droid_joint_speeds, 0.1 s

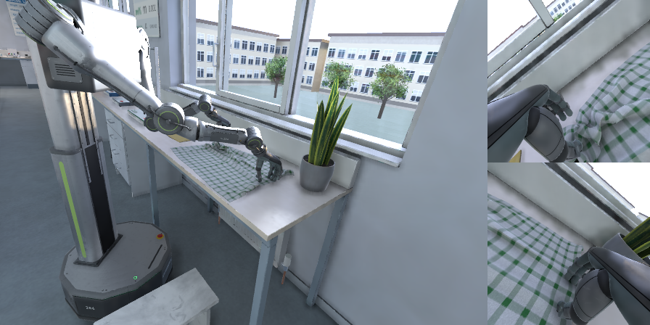R joints 50 -4 36 22 -50 -32, 803 -8 869, 1 1 -100, 77 64 1, 44, tips 18 25 148, 25 86 149, 5 86 149, -15 88 145, -33 90 130. L joints 4 6 117 -19 -92 39, 534 358 916, 1 1 -100, -75 -67 -1, 51, tips 18 -21 148, 25 -90 149, 5 -90 149, -15 -90 145, -33 -93 130. Torso joints 898. Camera 738 -1000 1380, -4 91 -41, 99 8 9

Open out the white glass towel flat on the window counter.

[0.00, 0.00, 0.00, 0.00, 0.00, 0.00, 0.61, 0.000, 0.000, 0.000, 0.000, 0.000, 0.000, 0.000, 0.000, 0.000, 0.000, 0.000, 0.000, 0.000, 0.000, 0.000, -0.15, 0.55, 0.09, 0.83, 0.23, -0.27, 0.56, 0.000, 0.000, 0.000, 0.000, 0.000, 0.000, 0.000, 0.000, 0.000, 0.000, 0.000, 0.000, 0.000, 0.000, 0.000, 0.000]
